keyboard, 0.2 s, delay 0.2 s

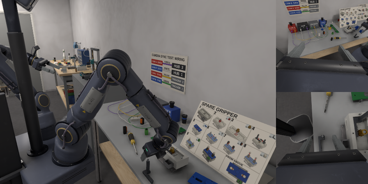R 56 527 694, -27 84 48, 87 0 49, 66. L -541 213 1157, 89 43 13, 12 5 -99, 110. Base. Camera 1497, 0 30 95, 100 0 0

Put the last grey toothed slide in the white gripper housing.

R> a1 f10 w3 x38
